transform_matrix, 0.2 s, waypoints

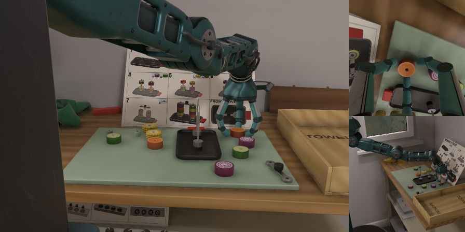R 650 -322 30, 0 0 -100, -98 20 0, 51, tips 0 -34 152, 30 17 152, -30 17 152. Camera -232 -166 331, 96 3 -28, 3 -100 0
matrix: -0.204 -0.979 0.000 0.650 -0.979 0.204 -0.003 -0.322 0.003 -0.001 -1.000 0.030; gripper: 0.051; thumb: 0.000 -0.034 0.152; index: 0.030 0.017 0.152; middle: -0.030 0.017 0.152

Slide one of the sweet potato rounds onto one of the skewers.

matrix: -0.204 -0.979 0.001 0.650 -0.979 0.204 -0.004 -0.322 0.004 -0.002 -1.000 0.030; gripper: 0.050; thumb: 0.000 -0.032 0.152; index: 0.028 0.016 0.152; middle: -0.028 0.016 0.152
